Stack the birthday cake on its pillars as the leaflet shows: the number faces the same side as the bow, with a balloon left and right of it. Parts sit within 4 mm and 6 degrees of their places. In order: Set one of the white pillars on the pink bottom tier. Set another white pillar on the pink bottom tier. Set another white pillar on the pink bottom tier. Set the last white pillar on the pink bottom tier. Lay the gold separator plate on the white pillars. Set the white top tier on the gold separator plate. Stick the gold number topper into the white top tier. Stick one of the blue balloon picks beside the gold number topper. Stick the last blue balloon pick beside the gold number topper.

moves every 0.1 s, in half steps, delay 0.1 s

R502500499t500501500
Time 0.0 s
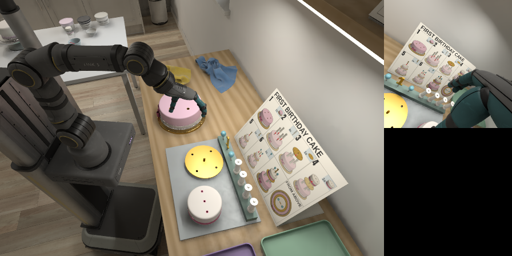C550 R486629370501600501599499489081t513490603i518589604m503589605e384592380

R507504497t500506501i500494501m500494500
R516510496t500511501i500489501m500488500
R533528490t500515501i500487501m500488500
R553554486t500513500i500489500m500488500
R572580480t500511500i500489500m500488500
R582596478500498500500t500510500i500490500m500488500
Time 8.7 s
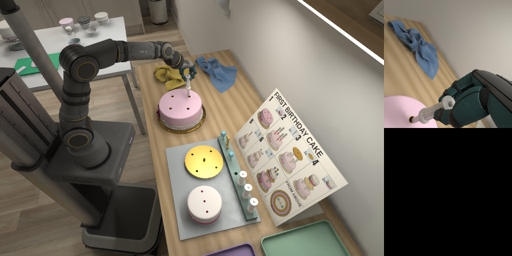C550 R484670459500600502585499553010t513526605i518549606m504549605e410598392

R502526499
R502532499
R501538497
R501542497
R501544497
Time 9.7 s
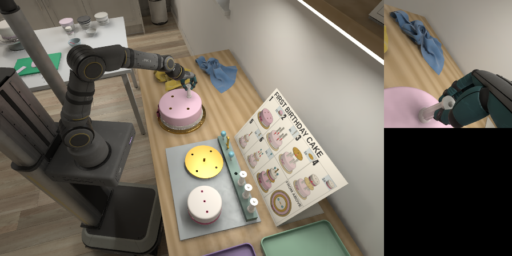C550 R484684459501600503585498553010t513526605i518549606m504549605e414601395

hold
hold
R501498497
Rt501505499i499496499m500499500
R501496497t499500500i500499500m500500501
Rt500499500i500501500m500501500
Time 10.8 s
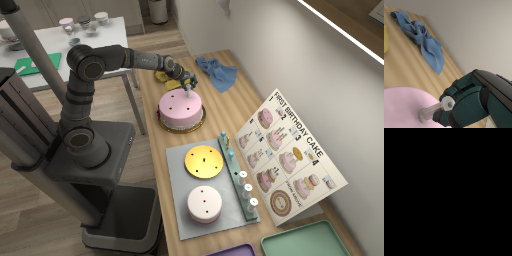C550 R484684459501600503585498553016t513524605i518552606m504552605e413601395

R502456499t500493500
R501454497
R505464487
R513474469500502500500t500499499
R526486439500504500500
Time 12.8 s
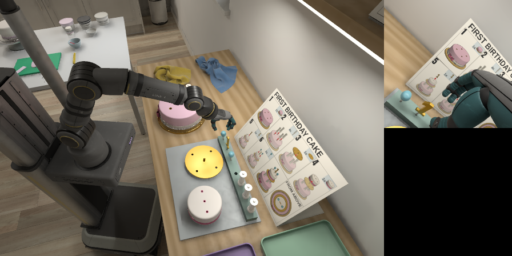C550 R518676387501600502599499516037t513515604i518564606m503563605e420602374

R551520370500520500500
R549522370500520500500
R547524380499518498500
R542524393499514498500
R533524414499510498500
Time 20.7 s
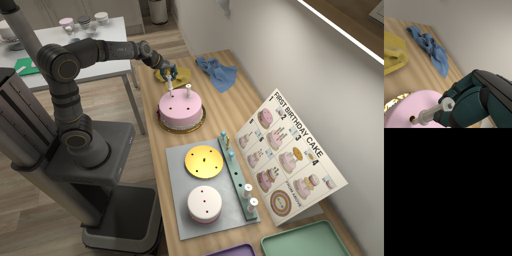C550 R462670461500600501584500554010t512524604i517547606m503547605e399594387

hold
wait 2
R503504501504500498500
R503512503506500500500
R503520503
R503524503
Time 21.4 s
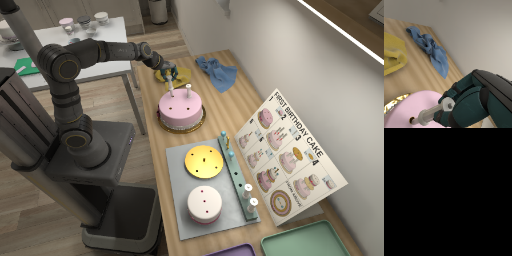C550 R463671461500600503584498553010t512524604i517547606m503547605e399594387

R503532501502500499500
R502538499
R501542497
R501542497
R501540497
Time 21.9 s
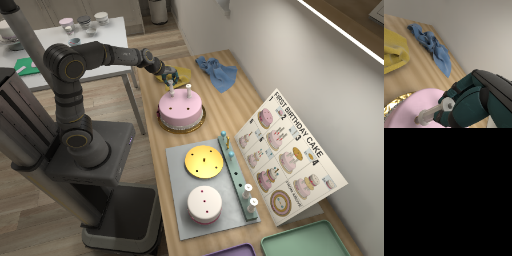C550 R463678462500600504584498553010t512524604i517547606m503547605e402595389

R501532497t500512497m501497499
R501520497
hold
hold
hold
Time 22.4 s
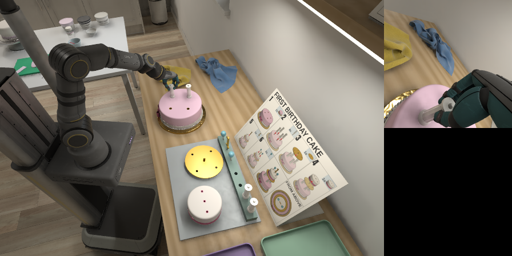C550 R463684462500600504584497554010t512524604i517547606m503547605e405596390

R501498497t501509498i500493498m500498499
Rt500503499i500498499m500499499
R501496497t500499500i500501500m500501500
Rt500499500m500501500
Rt500498500i500502500m500502500
R499492498t500498500i500502500m500503500
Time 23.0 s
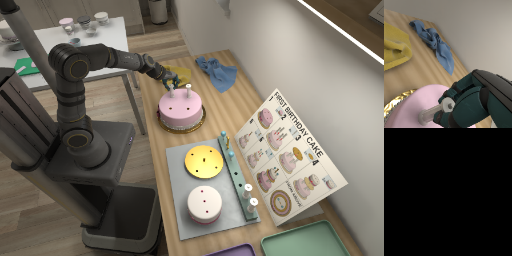C550 R463684461501600504584497553013t511523605i518548606m503548606e405596390

R499478498t500495500i499507500m500507500
R499460498t501491500i500514499m500513500
R502454499i500513499m500512500
R505458496t501496500
R511470480t501500500
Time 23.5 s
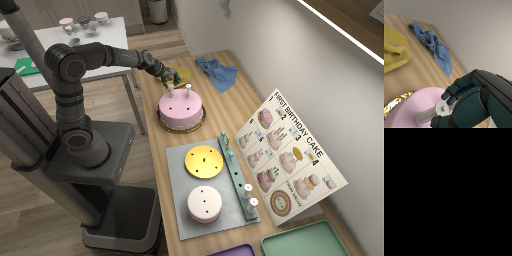C550 R463679461501600504585497553033t512515605i517560605m503560605e402595389

R521482458
R537492428500502500500
R550500403
R562502385500508500500
R566504379500510500500
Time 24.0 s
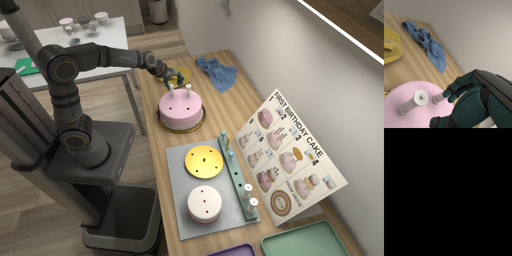C550 R467675454501600504585497553036t513515605i517564605m503564606e399594385

R569506375498514501500
R569504375498516501500
R571502375498518501500
R573500374500520500500
R575500375500520500500
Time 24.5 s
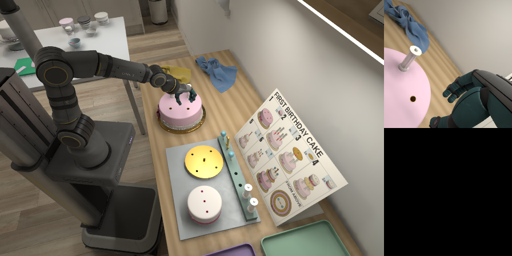C550 R482676426500600504590498544036t513515605i517564605m503564606e398594381

R576498377498520501500
R577498378498522501500
R580494381497522499500
R580492381497522499500e548516464
R580492381498522501500
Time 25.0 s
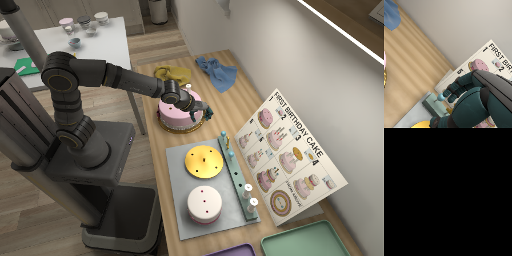C550 R496676403500600503595499532036t513515605i517564605m503564606e405595377

R580496381500524500500
R577500380500522500500
R575504379499522498500
R572508378497520499500
R570512377497520499500
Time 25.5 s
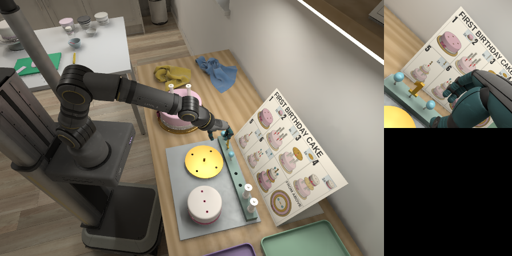C550 R512675378500600503599499516036t513515605i517564605m503564606e417601368

R570518377499520498500
R567522376499518498500
R562526380500516500500
R555528390500514500500
R546528404499512498500
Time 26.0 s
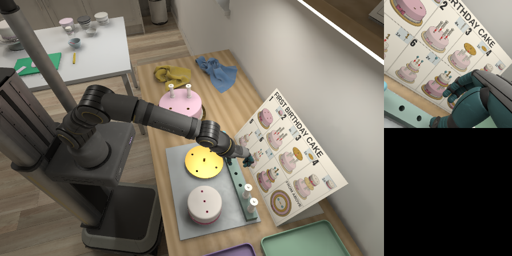C550 R527678352501600502600499502036t513515605i517564605m503564606e429612360

R535526429
R523522451
R512514473
R506506489
hold
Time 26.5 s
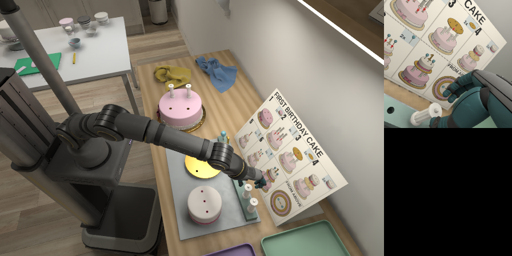C550 R535684335501600502600499496036t513515605i517564605m503564606e436623354

hold
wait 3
R498498501
hold
hold
hold
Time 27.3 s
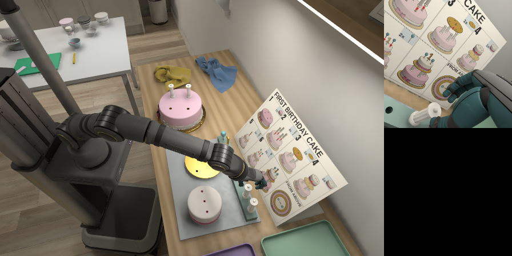C550 R535684334501600502600499496036t513515605i517564605m503564606e436623354

R498512501
R498524501
R498536501
R500536500
R500534500
R500528500
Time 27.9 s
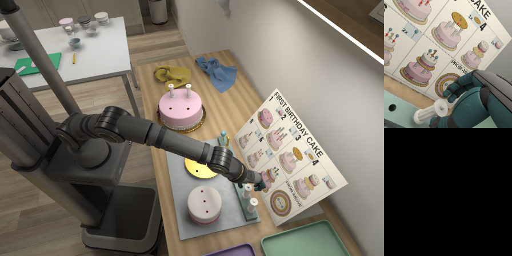C550 R535689335501600502600499496036t513515605i517564605m503564606e437624353

hold
hold
hold
hold
R500502500t500506500i500496500m500494500
R499504498
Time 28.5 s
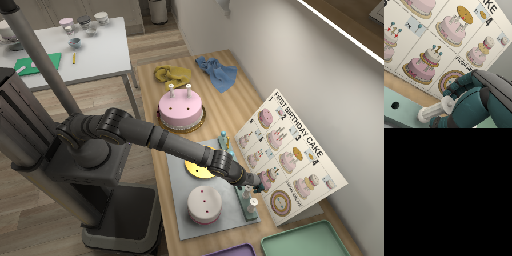C550 R535693335501600502600499496036t513515605i517564605m503564606e437625353

Rt500506500i500496500m500494500
Rt500505500i500496500m500494500
R500500500t500505500i500496500m500494500
Rt500505500i500496500m500494500
Rt500504500i500496500m500494500
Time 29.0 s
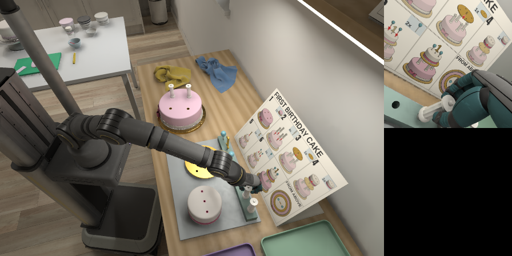C550 R535693335501600502600499496020t513523605i517557605m503554606e437625353

Rt500505500i500496500m500494500
Rt500505499i500496500m500494499
R500496500t500500499i500496500m500499499
R500480500i500495500
R499460498t500505499i500499500m500497499
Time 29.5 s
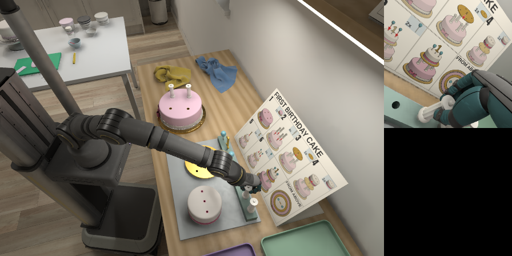C550 R535693335501600502600499496012t513526605i517552605m503549606e437625353

R499450498t500511498i500498499m500495499
R498450501
R490460513i500496498
R478466529m501495498
R460472558501498502500
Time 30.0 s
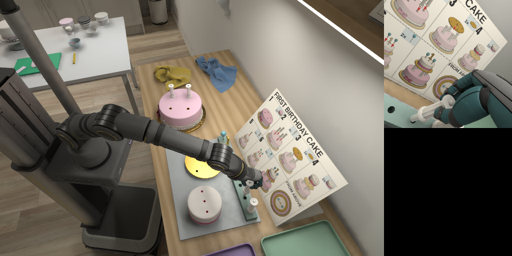C550 R534684336501600502600499495010t514528605i518552605m503549606e436622354

R444472582501496502500
R432472601501494502500
R426470607500492500500t500509497
R423470611500490500500t500510496i500494498m500494497
R426470612500488500500t500511496
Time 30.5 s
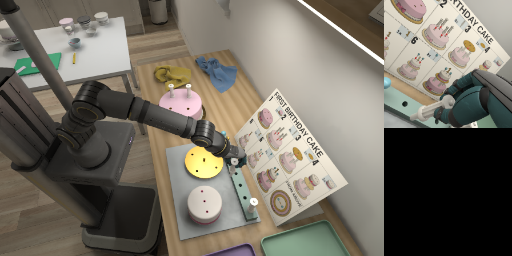C550 R522678354501600502600499499010t514528605i518552605m503549606e425608362

R429468615501488502500
R433464618499488503500
R438462620501488502500t500511497
R443462622501488502500
R447464622501488502500
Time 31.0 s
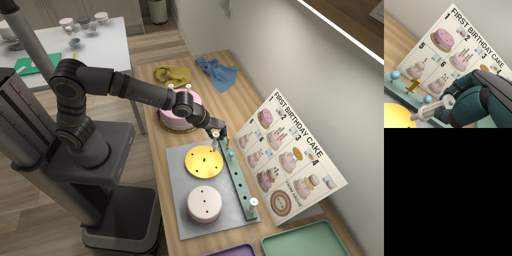C550 R508671379501600501600499508009t514528604i518552605m503548606e411597373

R450468623501488502500
R449474626501488502500
R450480628501488502500
R447490627500488500500
R447496627500490500500
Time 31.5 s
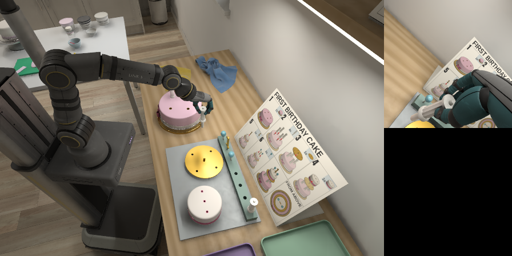C550 R497665406500600501599499516009t514528604i518552605m503548606e402594379

R445504626500492500500
R445508621501494502500
R448514607
R454516591
R465518567
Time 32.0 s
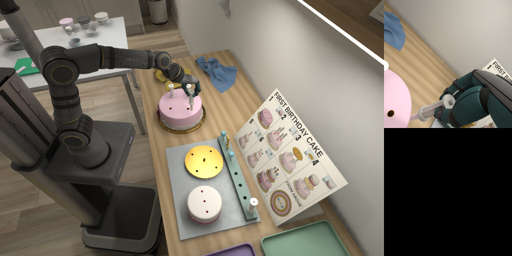C550 R486667432500600501598500521009t514528604i518552605m503548606e400594383

R476518545
R488512523502500499500
R495506509t499507498i499495499m501496499
hold
Rm501496498
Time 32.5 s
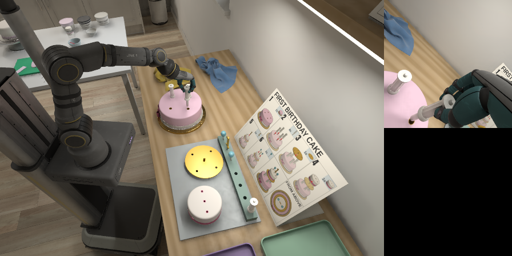C550 R482670440500600502598499521009t514528604i518552605m503548606e402595385

hold
hold
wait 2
R501500497t500509497
Ri499494498
hold
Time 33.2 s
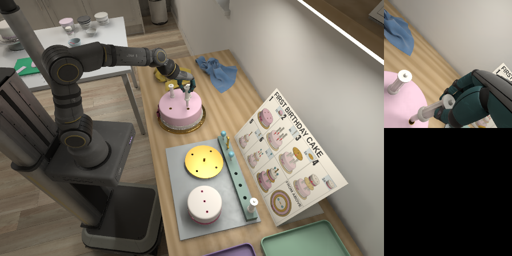C550 R482670440500600502598499521009t514528604i518552605m503548606e402595385

hold
R500504494498500494500t500510497
R497510493494500492500
R497518493
R498524496
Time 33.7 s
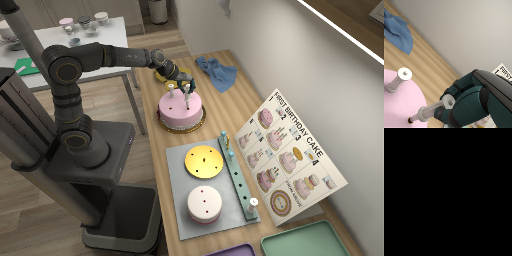C550 R482671439503600500598497521009t514528604i517552605m503548606e401594386

R499534498i500493498
R500540500t500511497
R501544497
R501546497
R501542497
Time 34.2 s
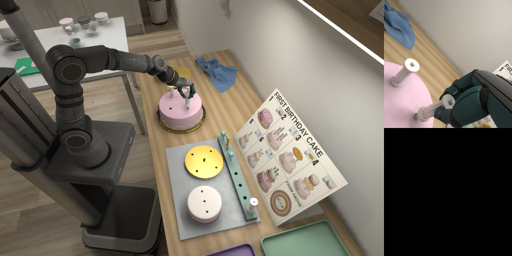C550 R482679439504600499598496521009t514528604i518552605m503548606e404595387

R499536498
R499522498
hold
hold
hold
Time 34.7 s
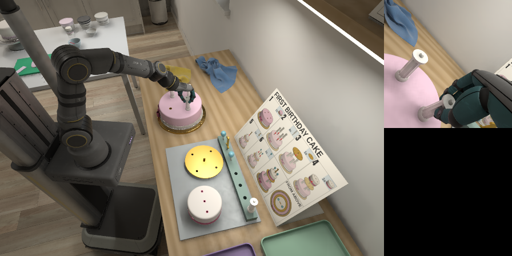C550 R482684439504600499598496521009t514528604i518552605m503548606e407596388

Rt500508498i499494498
R501498497t500503499i500498499m500499499
Rt500499500i500501500m500501500
Rt500499500i500502500m500502500
R502496499t500498500i500502500m500502500
R502492499t500498500i500502500m500502500
R500478500t500495500i500505500m500507500
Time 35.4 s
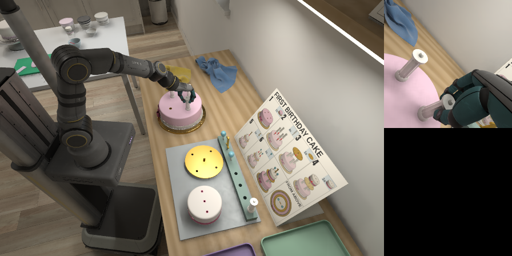C550 R482684439504600499598496521013t513526605i518554605m503550606e407596388

R499462498t500490500i500510500m500513500
R499456498
R502458495t499494500i500505500
R509468481
R518478460
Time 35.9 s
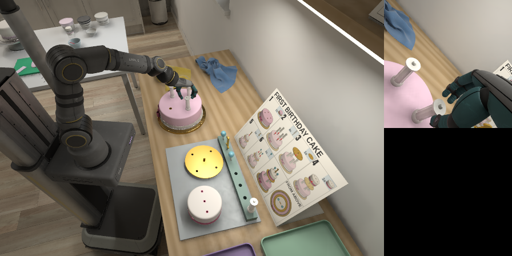C550 R482679439504600499598496521033t513517605i518563605m503562606e404595387

R533486430
R546494403
R554498386
R559502377
R563502376
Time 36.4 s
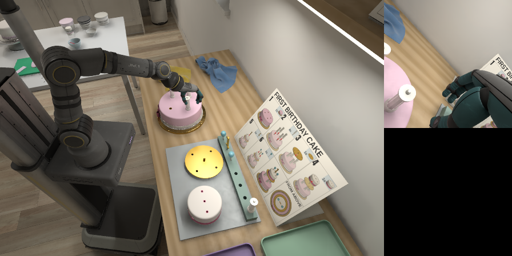C550 R489675424504600499598496521036t513515605i518564605m503563606e401594383

R564502375
R565504377501504497500
R566504379501508497500
R569506380501514497500
R567506382501516497500
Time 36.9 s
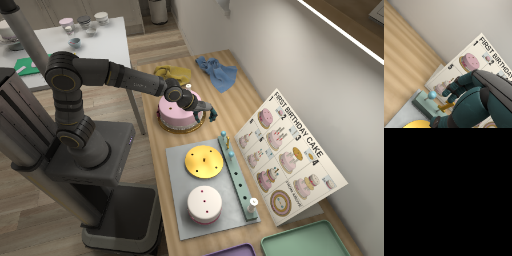C550 R502676398504600500598496519036t513515605i518564605m503563606e407596377

R567508381501518497500
R565506377501518497500
R562506374500520496500e543528453
R560508375500520496500
R558510376500522496500
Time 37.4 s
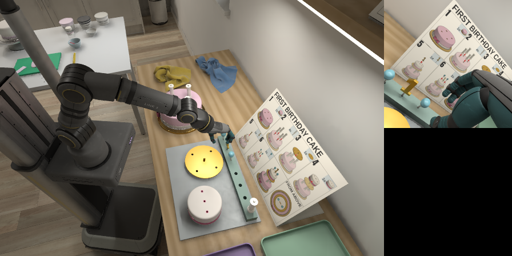C550 R514677376505600500600495508036t513515605i518564605m503563606e416600369

R555512374501522497500
R555512374501520497500
R555514374500518496500
R554514377500518496500
R551516380500516496500
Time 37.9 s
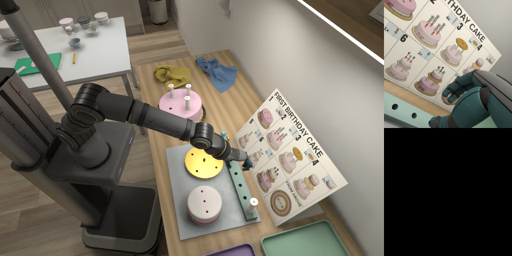C550 R527680347508600500599492492036t513515605i518564605m503563606e426609359

R546516394501514497500
R540518409
R529516431499506498500
R521516452
R511510474
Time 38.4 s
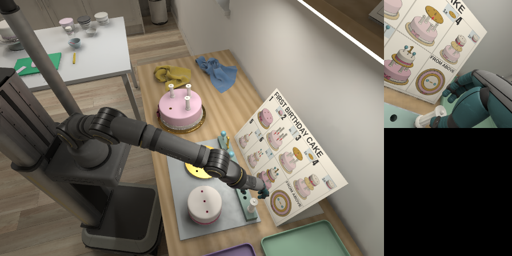C550 R536683325509600500598491483036t513515605i518564605m503563606e434623351

hold
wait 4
R501500502
hold
R499498503
hold
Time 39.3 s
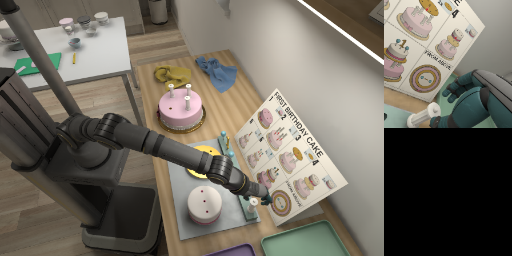C550 R538685322510600499598491482036t513515605i518564605m503563606e436626349

hold
R500500500
hold
R500502500
R500512500
R500524500
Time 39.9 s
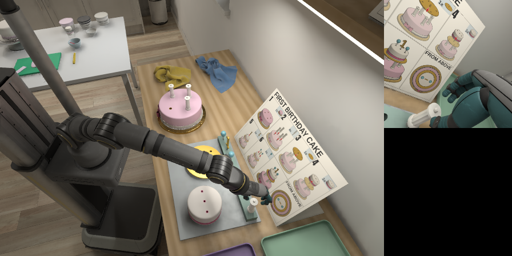C550 R538685322510600499598491482036t513515605i518564605m503563606e436626350

R500534500
R502536499
R500532500
R500528500
hold
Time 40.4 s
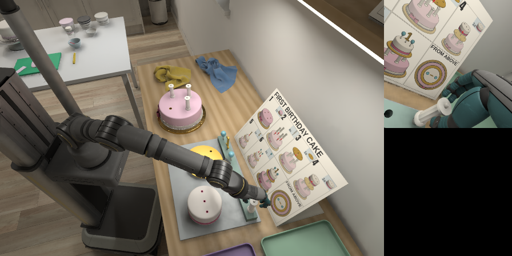C550 R538691322509600500598491482036t513515605i518564605m503563606e437628349

R499508498
hold
hold
hold
R500502500t500504500i499497500m500496500
Rt500506500i499495500m500494500
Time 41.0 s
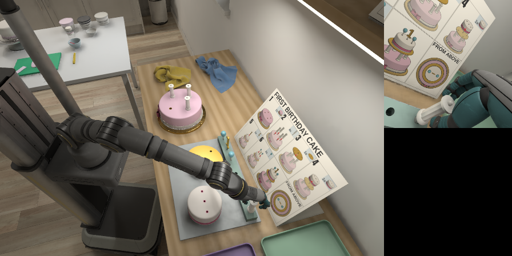C550 R538693322509600499598491482036t513515605i518564605m503563606e437629349

Rt500506500m500494500
R500502500t500506500i500495500m500494500
Rt500505500i500495500m500494500
R500500500t500505500i500495500m500494500
Rt500505500i500495500m500494500
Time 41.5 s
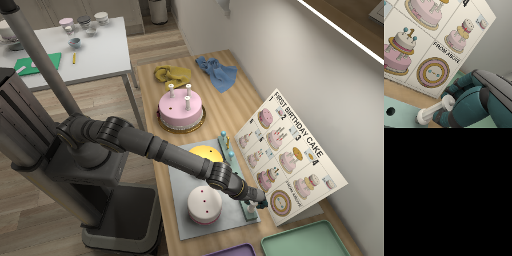C550 R538694322509600499598491482018t513524605i517556605m503554606e437629349

Rt500505500i500495500m500494500
Ri500495500m500494499
R500496500t500504499i500498500m500498499
R500480500t500508497i500497498m500498498
R500462500t501513496i500494498m500498498
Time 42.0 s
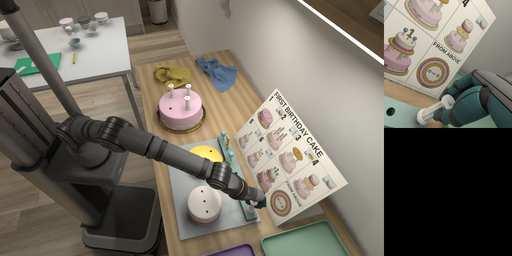C550 R538693322509600500598491482012t513526605i518552606m503549606e437629349

R500450500i500493498m501497498
R498450501m501496498
R489460511t500508498i499494498m500496499
R479468526
R458472555500498500500m500497499
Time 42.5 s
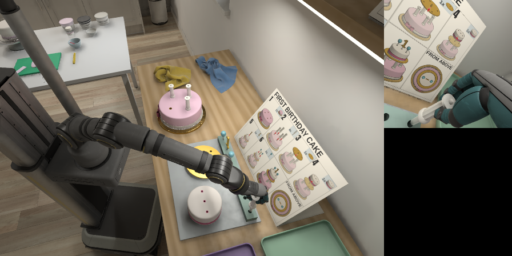C550 R537684323510600499598490482010t513528605i518552605m503549605e436625350

R440474578500496500500i500495498
R426474597500494500500
R420474603501492502500t501511496i500494498
R418474609501490502500t501512496m500496498
R419474610501488502500i499493498
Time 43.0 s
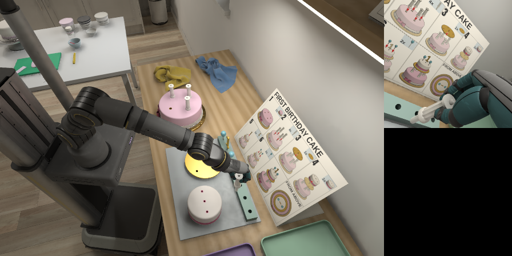C550 R524679341510599499598490486010t513528605i518552605m503549606e425609357

R421474612501486502500
R422472613501486502500
R424470613501486502500
R425466614501484502500
R427466615503484501500
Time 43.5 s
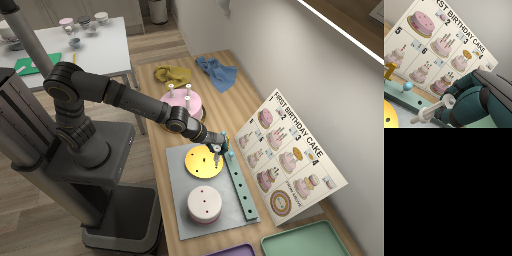C550 R508673365510599500599490495010t513528604i517552605m503549605e409597369

R430466617503484501500
R433468618501484502500
R433468618501484502500
R433472619501484502500
R431478620501486502500
